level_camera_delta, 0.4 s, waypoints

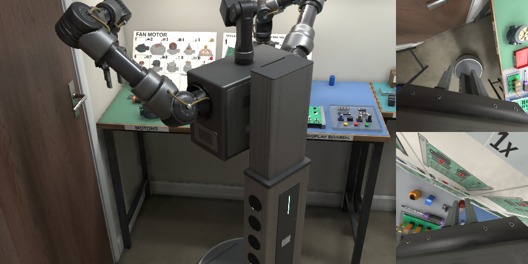R 265 825 1943, 0 100 0, 87 0 49, 15. L -331 659 1475, 0 100 0, 69 0 73, 39. Base. Camera 962, -2 51 86, 100 4 0

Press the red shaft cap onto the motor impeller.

R497499499500500500493 L498500498500500500500 B500500604
